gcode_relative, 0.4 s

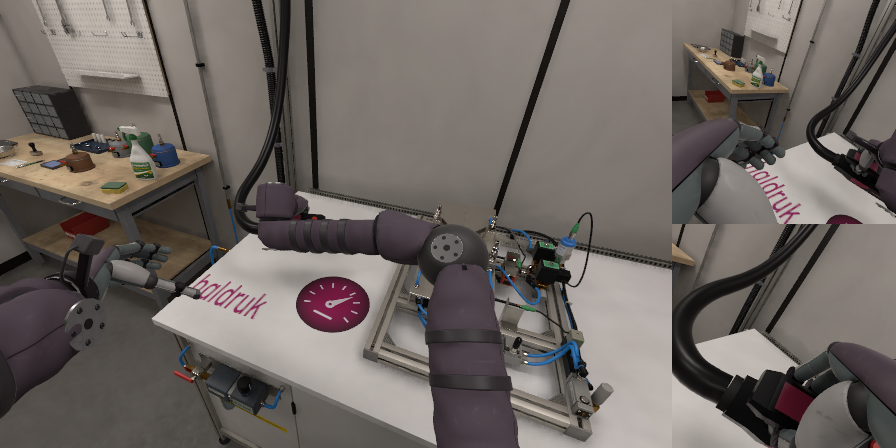R 796 -177 251, 27 -5 -96, 83 -49 26, 0, tips 16 42 136, 24 48 139, 4 40 137, -13 44 135, -28 60 120. L 528 71 394, 31 -73 -60, -93 -37 -3, 114, tips 15 24 137, 21 -109 141, 4 -109 141, -13 -110 136, -28 -111 118. Camera 58 -33 756, 78 -31 -55, -37 -93 0

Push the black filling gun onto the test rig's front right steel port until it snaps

T1 G91 G1 X-22.3 Y-30.8 Z85.0 A6.4 B-2.1 C3.1 S0.0
T1 M100 (index) -0.1 1.2 1.2
T1 M100 (little) -0.1 1.2 0.7
T2 G91 G1 X-0.1 Y-0.2 Z0.1
